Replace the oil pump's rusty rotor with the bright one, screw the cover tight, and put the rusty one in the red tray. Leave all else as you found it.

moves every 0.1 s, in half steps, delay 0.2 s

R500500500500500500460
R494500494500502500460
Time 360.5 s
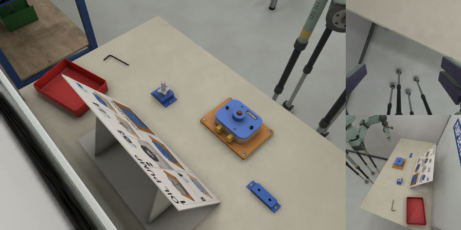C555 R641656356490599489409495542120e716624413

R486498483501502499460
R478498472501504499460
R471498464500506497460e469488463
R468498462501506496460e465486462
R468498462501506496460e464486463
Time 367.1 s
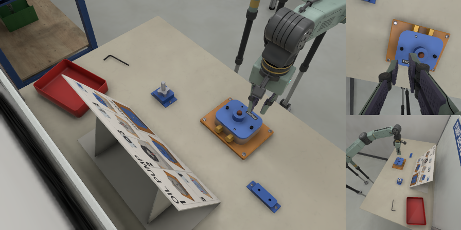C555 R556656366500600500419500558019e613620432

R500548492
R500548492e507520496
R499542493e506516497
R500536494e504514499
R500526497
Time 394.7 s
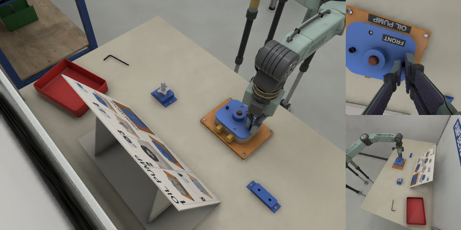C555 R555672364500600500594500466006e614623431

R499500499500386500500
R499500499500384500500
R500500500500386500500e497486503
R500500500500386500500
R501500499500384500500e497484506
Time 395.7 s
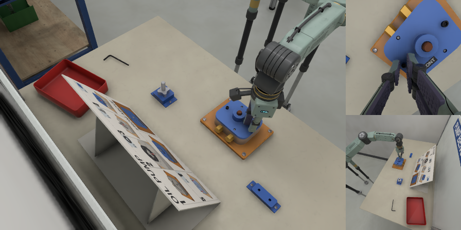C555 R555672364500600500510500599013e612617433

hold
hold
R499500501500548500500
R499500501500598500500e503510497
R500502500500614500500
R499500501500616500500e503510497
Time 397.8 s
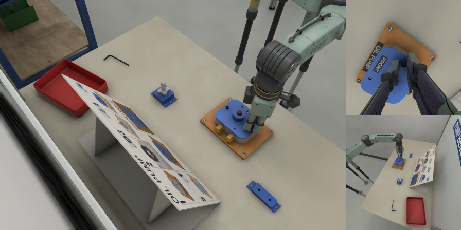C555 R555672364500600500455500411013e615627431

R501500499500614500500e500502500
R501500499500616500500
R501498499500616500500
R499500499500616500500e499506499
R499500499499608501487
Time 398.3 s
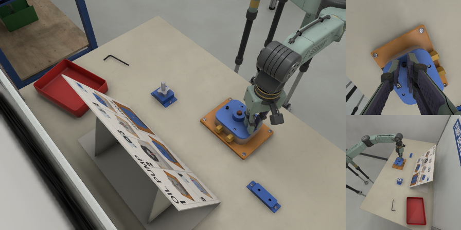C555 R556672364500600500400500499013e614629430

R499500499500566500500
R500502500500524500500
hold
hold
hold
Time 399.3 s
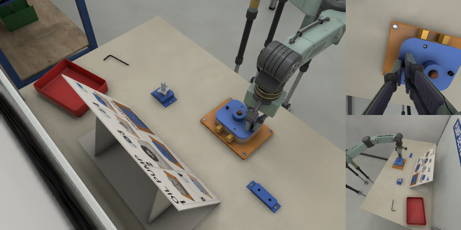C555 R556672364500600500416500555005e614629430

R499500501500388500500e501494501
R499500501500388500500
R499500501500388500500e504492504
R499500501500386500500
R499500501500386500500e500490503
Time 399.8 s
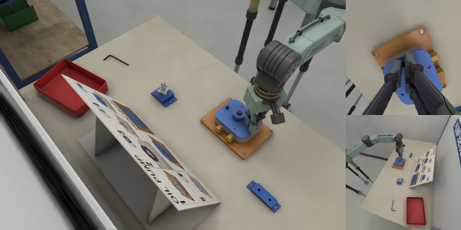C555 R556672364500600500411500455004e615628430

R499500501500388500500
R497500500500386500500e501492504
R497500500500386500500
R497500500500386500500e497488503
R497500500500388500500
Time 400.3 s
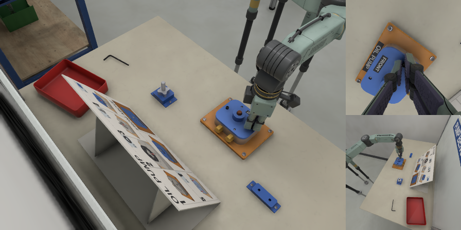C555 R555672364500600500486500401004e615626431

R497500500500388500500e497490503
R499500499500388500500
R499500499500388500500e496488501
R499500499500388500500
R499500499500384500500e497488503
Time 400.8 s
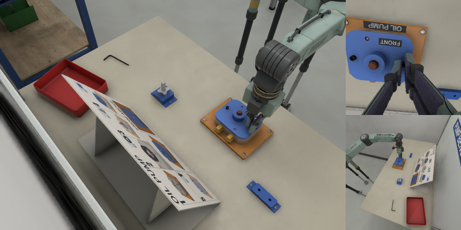C555 R555672364500600500586500448004e614623431

R499500499500386500500
R499500499500386500500e496488504
R500500500500388500500
R500500500500386500500e499486504
R500498500500388500500
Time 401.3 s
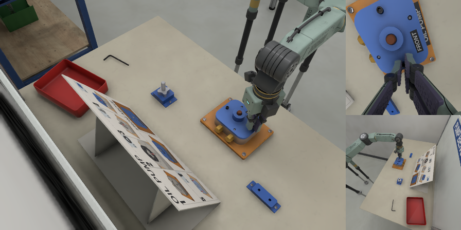C555 R555672364500600500586500551004e613620432

R500496500500396500500e497486506
R500496500500436500500
R500496500500478500500
hold
hold
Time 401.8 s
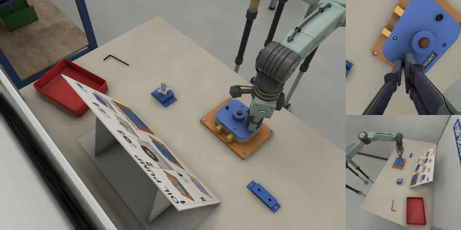C555 R555672363500600500521500598004e612618433

R500500500500500500510
R500502500500500500507
hold
R500500500
hold
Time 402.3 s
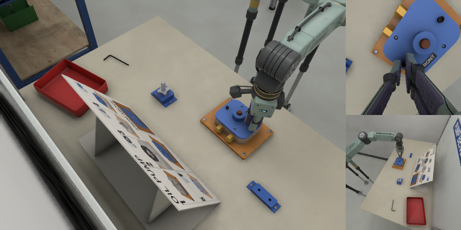C555 R555672364500600500521500598010e612618433

R501488499
R500476500500502500500
R500468503500514500500
R497466503500532500500
R493474507500558500500e497492503
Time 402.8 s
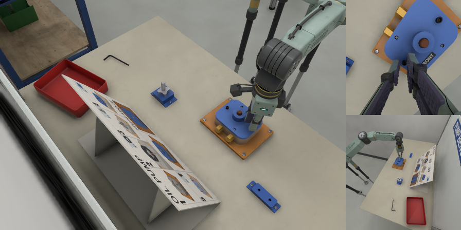C555 R555669363500600500521500598013e612617433

R490486510500582500500e500494503
R491492511500596500500e503502500
R491494511500602500500e503508497
R491496511500600500500e503508497
R490494513500602500500e503508497
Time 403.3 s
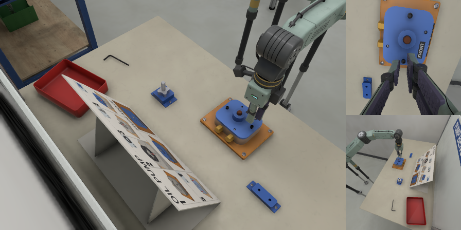C555 R553663366500600500579500561013e612616433

R490494513500600500500e499504496
R490494513500602500500e499504496
R491494511500602500500e499506496
R489496511500604500500e499510496
R489496511500602500500e499510496
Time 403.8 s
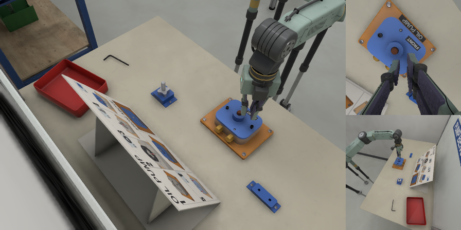C555 R551662369500600500598500480013e612617433

R490498513500600500500e499506496
R490498513500602500500e499506496
R491500511500602500500e501512496
R491502511500604500500e501512496
R491502511500602500500e499508496
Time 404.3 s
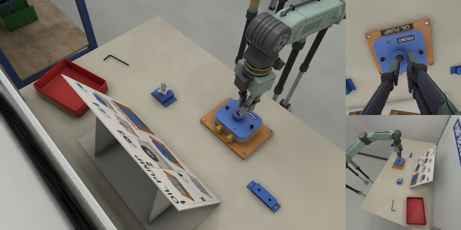C555 R548661372500600500530500404013e613620432

R490502513500602500500e499510496
R489504511500600500500e499512496
R489508511500600500500e499512496
R490508513500600500500e499510496
R490506513500602500500e500512497
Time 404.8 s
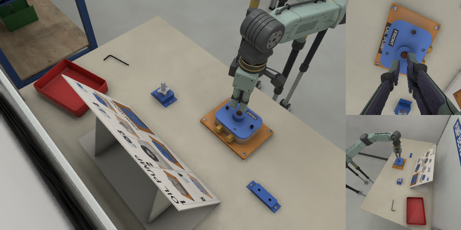C555 R545661375500600500446500416013e613622431

R491506511500600500500e500512497
R490508513500604500500e500512497
R490508513500602500500e499512496
R490506510500600500500e500514497
R490508510500596500500e500514497
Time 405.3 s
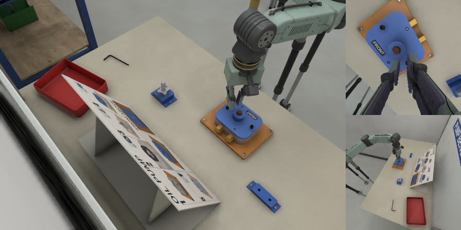C555 R542663379500600500400500506013e613626430

R493512510500580500500e500512497
R494514508500564500500e500510497
R496518504500540500500
R499524501500518500500
R500526500
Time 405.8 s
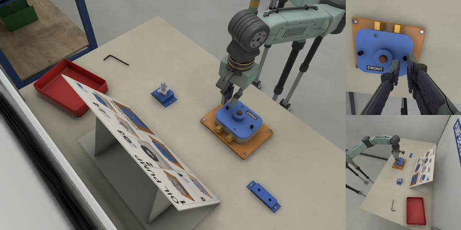C555 R540666381500600500428500569013e613629430

R500524500
R500520500500500500500
R500516500500500500487
R500510500
hold
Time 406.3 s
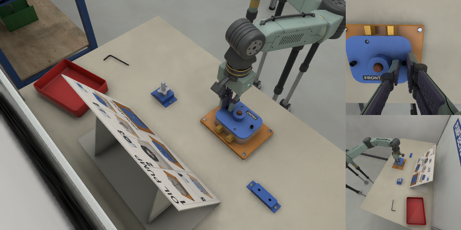C555 R540673381500600500434500575013e614633429

hold
hold
hold
hold
hold
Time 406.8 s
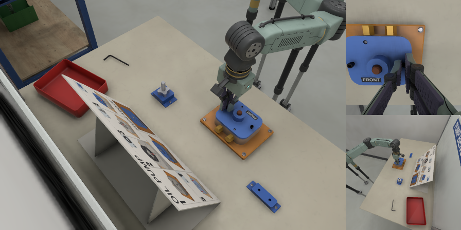C555 R540673381500600500434500575005e614634429

R500500500500452500500e501492501
R501500501500404500500
R501500501500388500500e501490501
R500500503500384500500
R499500501500382500500e503490503
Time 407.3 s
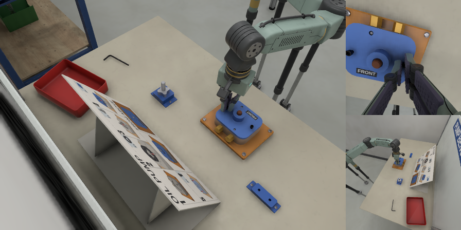C555 R540673382500600500408500538004e614632429

R499500501500386500500
R499500501500384500500e500486503
R499500501500384500500
R499500501500384500500e499488501
R499500501500386500500
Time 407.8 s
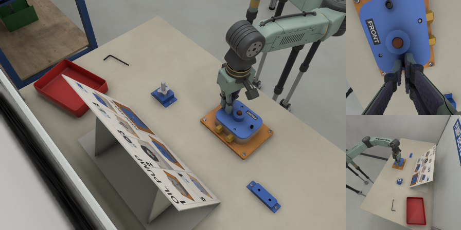C555 R540673382500600500424499435004e615630430

R497500500500386500500e497486503
R497500500501386499500
R499500499500386500500e497484503
R499500499500386500500
R499500499500382500500e499484504
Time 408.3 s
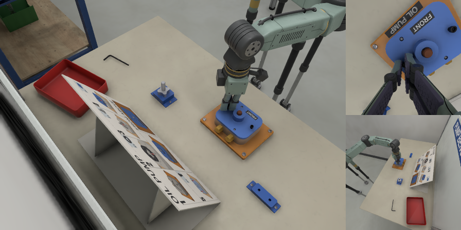C555 R540673382500600500522500402004e614626431

R499500499500386500500
R499500499500384500500e497480506
R499500499500384500500
R500500497500384500500e500484506
R501500499500386500500
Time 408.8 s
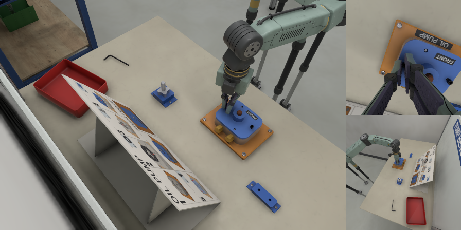C555 R539673382500600500593500464004e614622432

R501500499500382500500e499480507
R501500499500384500500
R501500499500384500500
R501500499500392500510e503500500
R500500500500432500507
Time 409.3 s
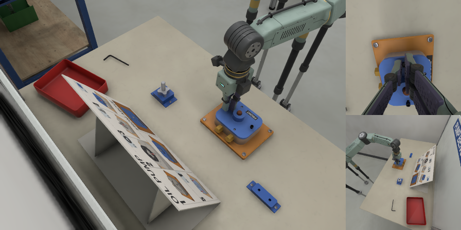C555 R539673381500600501567500574004e613617433

R500500500500478500500
hold
hold
hold
R500500500500548500500
R499500501500596500500
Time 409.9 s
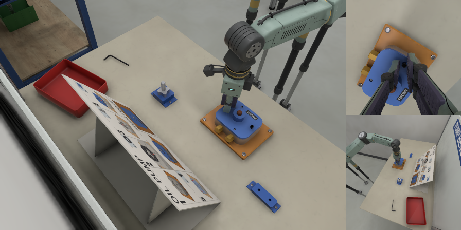C555 R540673381500600501532500595013e613618433

R497500506500616500500e503520494
R497500508500614500500
R500500506500614500500e503514497
R501502501500616500500
R501500499500616500500e503514497
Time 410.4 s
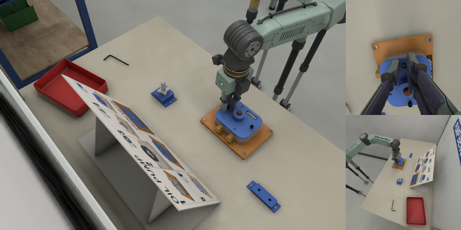C555 R539673382500600500590500544013e614622432

R503500497500616500500
R501500499500614500500e500512497
R499502499500616500500
R497498497500618500500e497510497
R497500500500614500500
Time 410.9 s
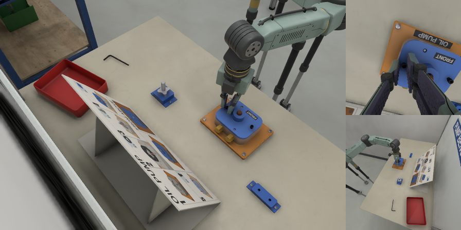C555 R540673382500600500581500441013e614626431

R497500500500614500500e497510497
R499502501500616500500
R500500503500618500500e503508500
R504500501500616500500
R504500499500614500500e501508499
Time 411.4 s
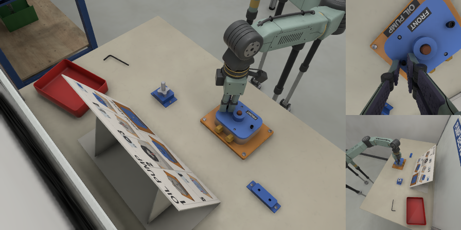C555 R539673382500600500473500404013e614630430

R504500496500616500500
R503500497500616500500e503508500
R501500499500614500500
R501500499500618500500e499508499
R499500499500614500500e501502501
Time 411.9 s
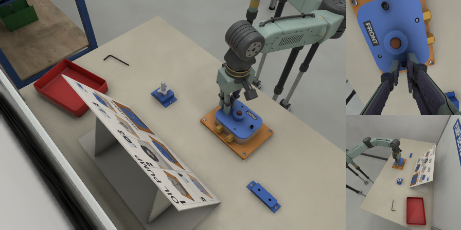C555 R540673382500600500405500467013e614632429

R500500497500614500500
R501500499500606500494e499506499
R500502500500566500500
R500500500
hold
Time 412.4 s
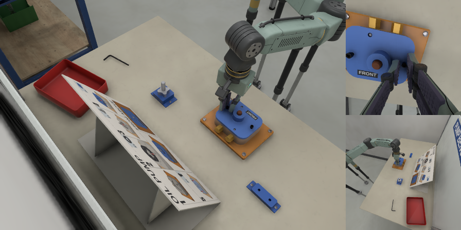C555 R540673381500600500431500572012e614634429

hold
hold
R500500500500452500500
R500500500500404500500e503486503
R501500501500384500500e508462509
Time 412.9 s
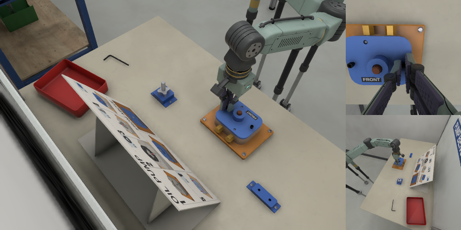C555 R540673381500600500431500572006e613634429

R501500501500384500500
R500500503500384500500e501478504
R499500501499384499500
R499500501499386499500e501486504
R499500501500386500500
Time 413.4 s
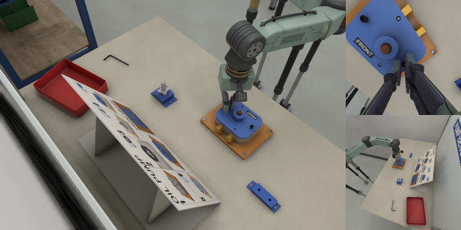C555 R540673382500600500404500473006e615628430

R499500501500384500500e497484503
R499500501500384500500
R499500501500384500500e499482504
R497500500500386500500
R497500500500386500500
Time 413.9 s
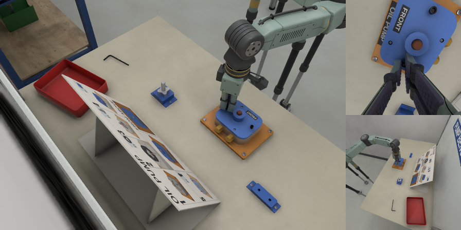C555 R540673382500600499480499402006e615624431

R497500500500384500500
R499500499500384500500e497488503
R499500499500384500500
R499500499500386500500e497482506
R499500499500384500500
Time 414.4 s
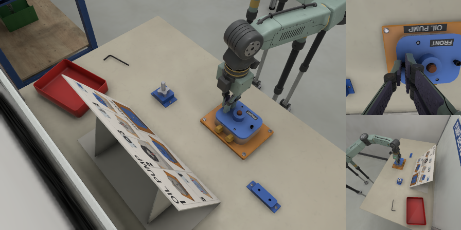C555 R539673382501600500577499436006e614621432

R499500499500386500500e499482507
R499500499500386500500
R500500497500382500500
R501500499499386501500
R501500499499384501500e504506499
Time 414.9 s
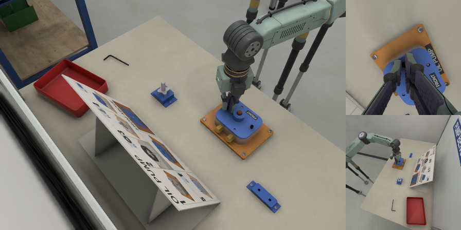C555 R539673382501600500596499529006e613617433

R501500499500392500507
R500500500500434500500
R500500500500476500500
hold
hold
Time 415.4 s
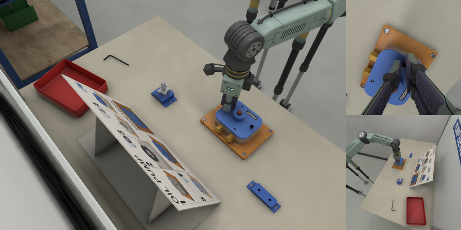C555 R539673381500600500534500594011e613617433

hold
R499500501500550500500
R499500501500598500500e503518494
R499502504500614500500
R499500507500614500500e504514496
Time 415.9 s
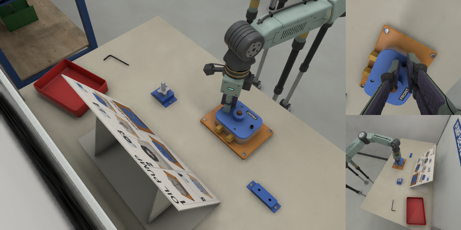C555 R539673381500600500545500589013e613618433

R499500504500614500500
R501500501500614500500e503514497
R503502500500616500500
R501500499500614500500e503516497
R500500497500616500500
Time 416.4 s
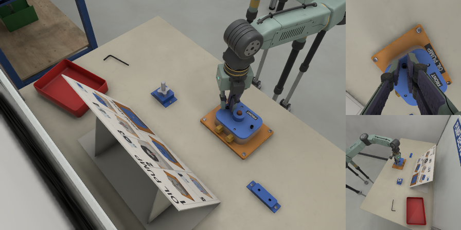C555 R539673382500600500600500491013e614624431

R499500499500616500500e494512494
R499500499500614500500
R497498500500616500500e497510497
R497502500500614500500
R499500501500616500500e497508497
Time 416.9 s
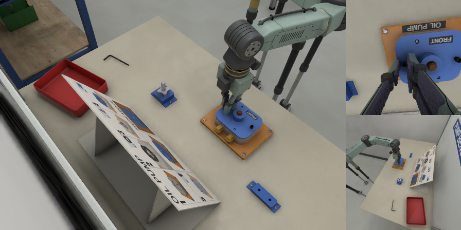C555 R539673382500600500538500408013e614628430

R501500501500616500500
R504500501500616500500e506510500
R504502499500616500500
R504500496500614500500e503508500
R503500497500616500500
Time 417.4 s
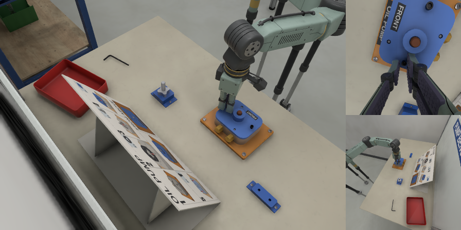C555 R540673382500600500435500424013e614631430

R501500499500614500500e500504500
R500500500499614501500
R499500499499616501500e497506497
R500500497500618500500
R499500499500606500494e494506497
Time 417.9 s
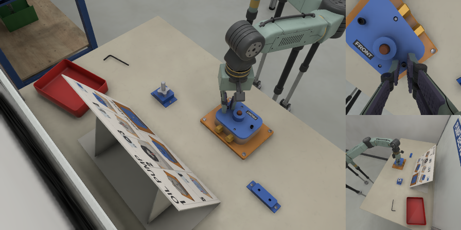C555 R540673382500600500401500510013e614633429

R500500500500566500500
hold
R501500499500504500500
R500500500
hold
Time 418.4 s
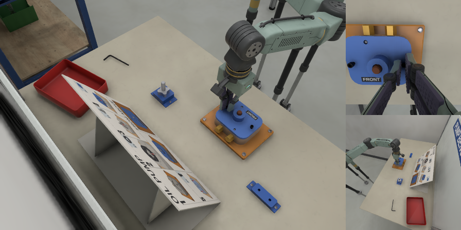C555 R540673381500600500434500575006e614634429

hold
R500500500500450500500e501494501
R500500500500402500500
R501500501500386500500e506492503
R500500503500386500500
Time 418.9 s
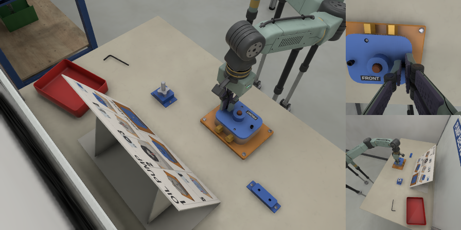C555 R540673381500600500424500565006e614634429

R499500501500386500500e501490501
R499500501500386500500
R499500501500384500500e503490503
R499500501501384499500
R499500501501384499500e496488501
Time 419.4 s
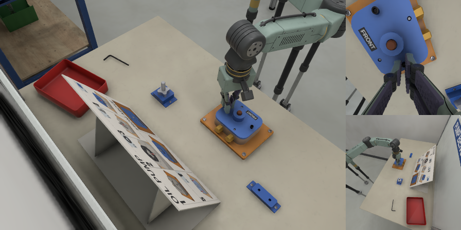C555 R540673382499600500412499453006e615631430

R499500501500384500500
R497500500500386500500e500488503
R497500500500384500500
R497500500500386500500e496486501
R497500500500386500500
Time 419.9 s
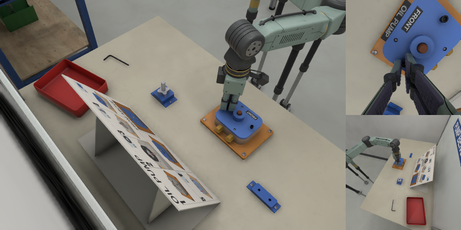C555 R540673382500600500501500400006e614628430

R497500500500384500500e497486503
R499500499500384500500
R499500499500386500500e497484503
R499500499500384500500
R499500499500384500500e500482506
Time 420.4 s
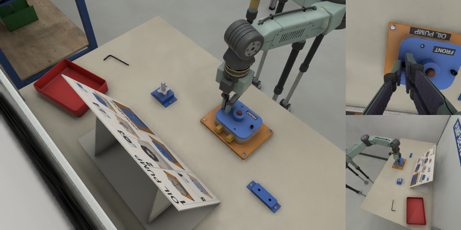C555 R539673382500600500589500454006e614625431

R499500499500386500500
R499500499500384500500e496482504
R500500497500386500500
R501500499500384500500e501482507
R501500499499392501507
